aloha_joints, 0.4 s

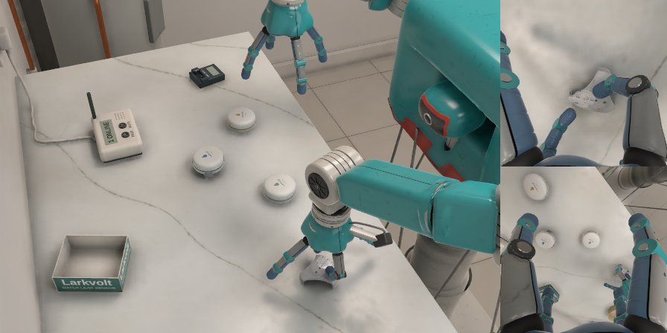R joints 97 43 -49 98 107 -115 -8, 401 -121 253, 0 0 -100, 0 100 0, 126, tips 0 -73 123, 72 0 123, 0 72 123, -72 0 123. L joints 104 48 -102 107 -75 64 163, 429 141 24, -1 -2 -100, -1 100 -2, 32, tips 0 23 112, 96 0 108, 0 -22 111, -96 0 109. Torso joints 429. Camera 741 640 811, -24 -67 -70, -94 34 0
[1.819, 0.846, -1.784, 1.862, -1.315, 1.124, 2.845, 0.25, 0.000, 0.023, 0.112, 0.096, 0.000, 0.108, 0.000, -0.022, 0.111, -0.096, 0.000, 0.109, 1.695, 0.751, -0.848, 1.705, 1.874, -2.012, -0.148, 1.00, 0.000, -0.073, 0.123, 0.072, 0.000, 0.123, 0.000, 0.072, 0.123, -0.072, 0.000, 0.123, 0.429]

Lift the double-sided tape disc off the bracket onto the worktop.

[1.816, 0.844, -1.786, 1.862, -1.319, 1.120, 2.847, 0.25, 0.000, 0.023, 0.112, 0.096, 0.000, 0.109, 0.000, -0.022, 0.111, -0.096, 0.000, 0.108, 1.694, 0.751, -0.848, 1.705, 1.874, -2.012, -0.148, 1.00, 0.000, -0.073, 0.123, 0.072, 0.000, 0.123, 0.000, 0.072, 0.123, -0.072, 0.000, 0.123, 0.429]
